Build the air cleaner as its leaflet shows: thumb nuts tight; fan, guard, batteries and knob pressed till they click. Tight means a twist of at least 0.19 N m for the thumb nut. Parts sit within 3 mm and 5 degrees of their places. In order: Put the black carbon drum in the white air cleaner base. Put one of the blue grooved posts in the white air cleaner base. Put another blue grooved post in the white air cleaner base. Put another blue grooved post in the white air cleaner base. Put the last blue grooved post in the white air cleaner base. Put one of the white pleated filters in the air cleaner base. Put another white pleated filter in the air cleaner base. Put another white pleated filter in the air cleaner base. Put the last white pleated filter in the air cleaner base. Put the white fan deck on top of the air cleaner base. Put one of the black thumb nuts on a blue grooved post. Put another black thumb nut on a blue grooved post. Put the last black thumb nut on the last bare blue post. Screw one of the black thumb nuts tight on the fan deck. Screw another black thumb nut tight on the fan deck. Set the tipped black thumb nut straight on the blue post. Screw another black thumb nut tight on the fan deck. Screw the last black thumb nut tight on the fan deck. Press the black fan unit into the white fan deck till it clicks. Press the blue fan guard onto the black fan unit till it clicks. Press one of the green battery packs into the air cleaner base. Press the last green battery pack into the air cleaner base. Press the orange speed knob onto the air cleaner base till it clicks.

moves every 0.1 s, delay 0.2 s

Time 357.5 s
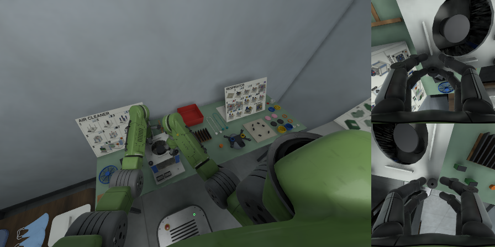C552 R482674334500600500577500564026t518479646i518521646m482521646r482479646e527620271 L437677352495600499519500402019t519517647i518482647m482482647r482518647e443628276 E479552

L500488499m500503499
L500494499r500497499
hold
L500498499
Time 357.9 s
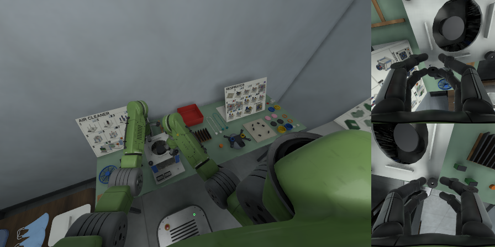C552 R482674334500600500577500564026t518479646i518521646m482521646r482479646e527620271 L437673352495600499519500402019t519517647i518482647m482482647r482518647e443627277 E479552

Lm500503499
Lr500496499
L500499499
Lm500504498
L499499499501501500500r500496499
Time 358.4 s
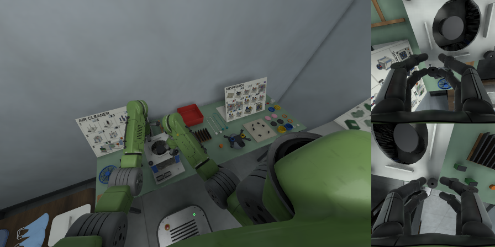C552 R482674334500600500577500564026t518479646i518521646m482521646r482479646e527620271 L437672352495600499519500402019t519517647i518482647m482482647r482518647e443627277 E479552

L496497496504505504500
L492494493508511508500
L490493491511517513500m500504499r500495499
L488493490513522516500
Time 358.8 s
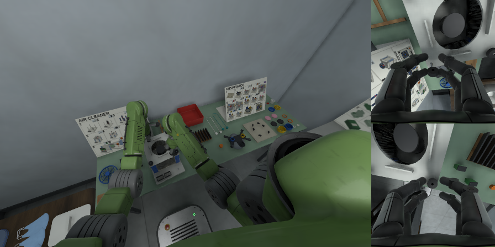C552 R482675334500600500577500564026t518479646i518521646m482521646r482479646e527620271 L435671351490599505511507401019t519517647i518482647m482482646r482518647e443629273 E479552

L488494490512525519500
L488494491510525521500
L489494493507525522500
L489494493506525523500r500495498
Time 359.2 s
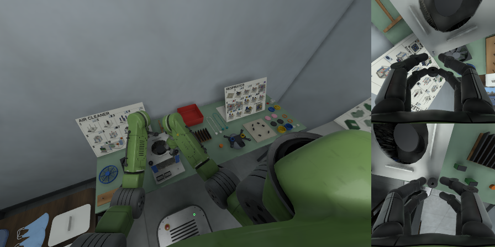C552 R482674334500600500577500564026t518479646i518521646m482521646r482479646e527620271 L429668349471591529474521406019t519517647i518482647m482482646r482518647e446638259 E479552

L489495493505524523500m500505499
L490496492503523524500
L490496493502523525500
L490496493501523526500
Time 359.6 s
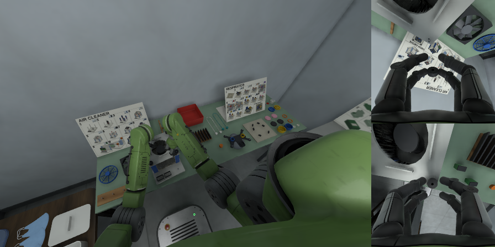C552 R482674334500600500577500564026t518479646i518521646m482521646r482479646e527620271 L424666347457577547438513423019t519517647i518482647m482482647r482517647e446644245 E479552

L491496494500522526500
L491496494499521526500m500506499
L492497494499520527500
L492498494499520527500
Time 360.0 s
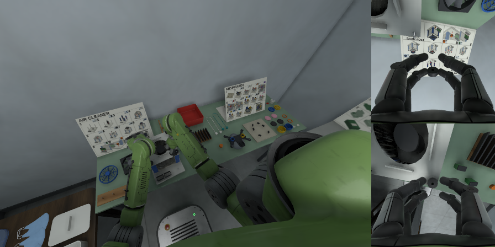C552 R482674334500600500577500564026t518479646i518521646m482521646r482479646e527620271 L420664346449560562417485447019t519517647i518482647m482482647r482518647e446647233 E479552

L493498495498519528500m500506498r500494499
L493498495497518528500
L494497496497518529500
L494499496497517529500r500494498
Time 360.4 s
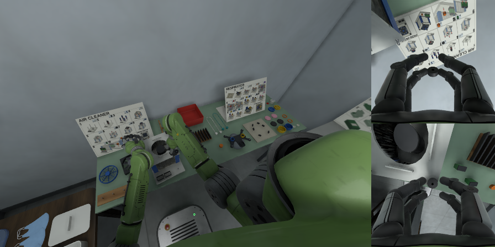C552 R482674334500600500577500564026t518479646i518521646m482521646r482479646e527620271 L417662344448542575418450471019t519517647i518482647m482482647r482518647e445648221 E479552

L495499497497517529500
L496499497497516529500
L497500497496516530500
L497500498497515530500
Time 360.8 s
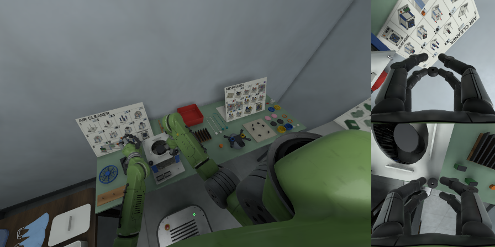C552 R482674334500600500577500564026t518479646i518521646m482521646r482479646e527620272 L415662344454525585441419492019t519517647i518482647m482482647r482518647e445648213 E479552

L497500499497515530500m500506497r500494497
L499501499497514531500
L500501499498514531500
L501502500498514531500m500507498
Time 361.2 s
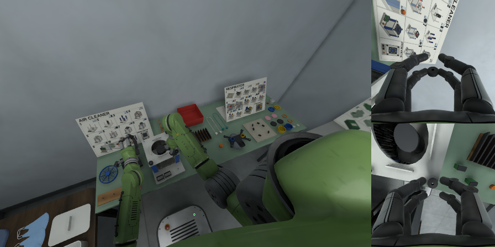C552 R482674334500600500577500564026t518479646i518521646m482521646r482479646e527620272 L414662344465512593481402506019t519517647i518482647m482482646r482517646e447648209 E479552

L501501501499514531500
L502502501499514531500e503491508
L503503502500514530500
L504503502501514530500r500494499
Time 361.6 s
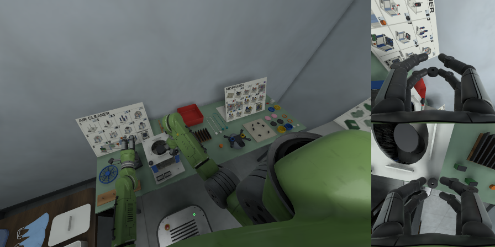C552 R482675334500600500577500564026t518479646i518521646m482521646r482479646e527620272 L415663345481503598527404508019t519517647i518482647m482482646r482518646e448646211 E479552

L505505503501514531500
L506505504501514531500r500493499
L507505504502515530500r500493498
L508505504503516529500
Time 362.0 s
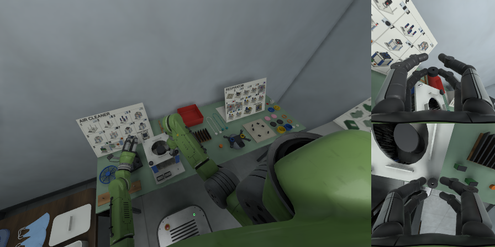C552 R482676334500600500577500564026t518479646i518521646m482521646r482479646e527621272 L418666346504497600570429495019t519517647i518482647m482483646r482518647e448648216 E479552

L509505505505516529500
L509506505505517529500
L510506506506518528500
L510506507506518527500
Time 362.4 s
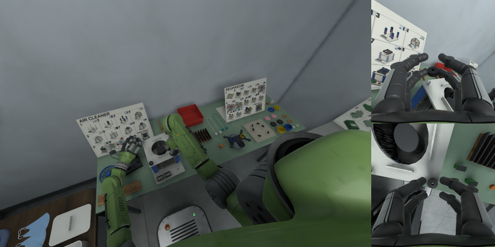C552 R482676334500600500577500564026t518479646i518521646m482521646r482479646e527621271 L421668348525497597588459476019t519517647i518482647m482483646r482518647e444649224 E479552

L510506506506517523500
L510505506505516520500r500493498
L509504504503512514500
L507502503502509509500m500507499
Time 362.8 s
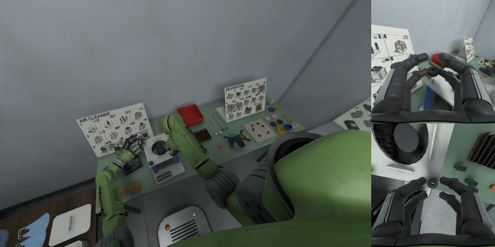C552 R482676334500600500577500564026t518479646i518521646m482521646r482479646e527621271 L426671351548501588588492452019t519517647i518482647m482483646r482518647e437648234 E479552

L505501501501505504500r500492497
hold
Lm500508498
hold
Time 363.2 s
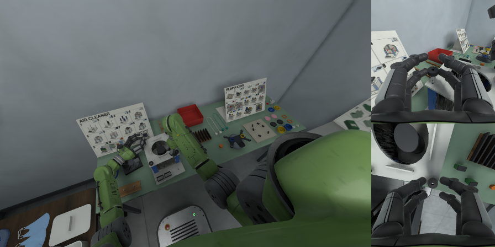C552 R482676334500600500577500564026t518479646i518521646m482521646r482479646e527621271 L428672351555503584584500445019t519517647i518482647m482482647r482517646e435647237 E479552

Lm500508497
hold
L500500500
L500503499m500508497
L500505499
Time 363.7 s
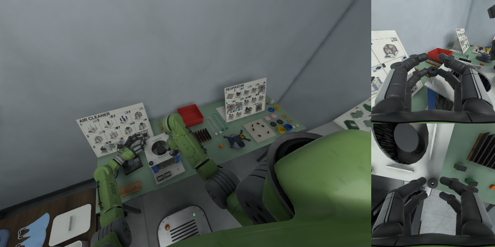C552 R482676334500600500577500564026t518479646i518521646m482521646r482479646e527621271 L428672352555503584584500445019t519517647i518482647m482482647r482517646e435647238 E479552

L500506499
L500506499m500508497
L500505498
L500503499
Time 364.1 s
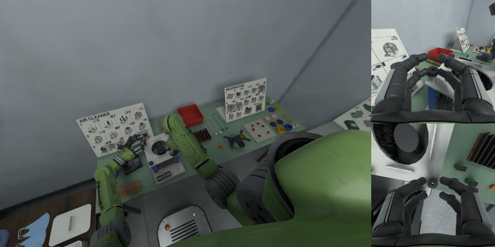C552 R482676334500600500577500564026t518479646i518521646m482521646r482479646e527621271 L428674352555503584584500445019t519517647i518482647m482482647r482517647e434647238 E479552

L501502499m500508497
L501502499
L501502499
hold
